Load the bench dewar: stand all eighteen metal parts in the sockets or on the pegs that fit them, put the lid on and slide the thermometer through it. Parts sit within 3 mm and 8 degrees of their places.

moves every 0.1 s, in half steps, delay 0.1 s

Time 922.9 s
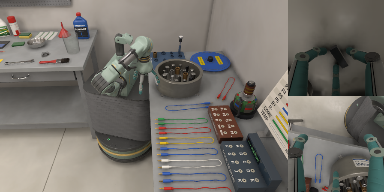C538 R498679505499600500527500596142t500418647i571541647m429541647e445656477 L517921691500600500587500451055t500536647i530483646m470483646e495796692

Lt500488497i485509496m515509496
Lt500485496i481511494m519511494
Lt500503502i506497502m495497502
L500494500i512493504m488493504
L500490500t500509503i514492504m486492504
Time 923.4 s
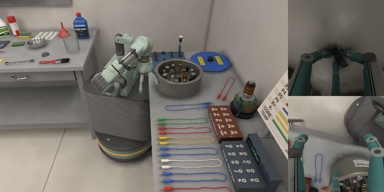C538 R498679505499600500527500596142t500418647i571541647m429541647e445656477 L516922691500600500587500451035t500527645i521488644m479488644e495796691

L500484500t500508502m493496502
L500480500t500502500i502498500m498499500
L502478501500504500500i499500500
L504478501500510500500
L506482502500522500500t500499500
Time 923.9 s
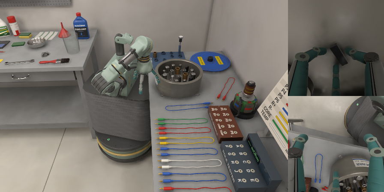C538 R498679505499600500527500596142t500418647i571541647m429541647e445656477 L517919691500600500587500450053t500535647i530482647m470483646e495794696

L509486505500532500500
L512490507500542500500t500495500i496503500m504502500
L514494507500546500500t500495500
L516496510500548500500t500496500i496502500m504502500
L514500509500548500500t500498499i497502499
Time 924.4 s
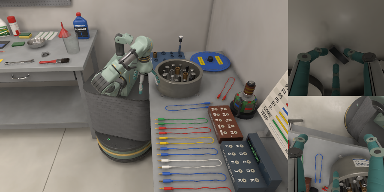C538 R498679505499600500527500596142t500418647i571541647m429541647e445656477 L519917692500600500572500431045t500530647i526485647m473485646e497791698

L514500507500544500500t500493498i492505497m508505498
L510500508500538500500t500498500i498501500m502501500
L509500503500528500500t500495499i494503498m506503498
Lt500503501i504498501m497498501
Li504498501
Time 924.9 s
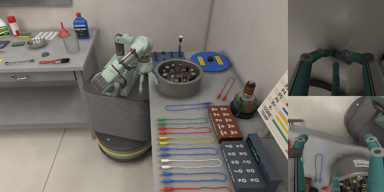C538 R498679505499600500527500596142t500418647i571541647m429541647e445656477 L521917694500600500551500414032t500524645i520488645m479488645e501791697

L500498500t500504501
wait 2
L498500499
L498504499501498498500
L496508499
L496512499
